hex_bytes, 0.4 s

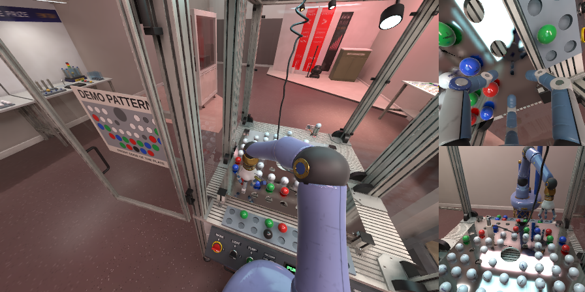R 139 654 476, 0 100 2, -99 0 -17, 55, tips 0 -35 146, 30 18 147, -31 18 147. Base. Head 20 39. Camera 778, 0 63 78, 100 0 0

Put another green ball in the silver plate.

C0D93A8DD8008008009CE800800800800800800800800800800800800800800
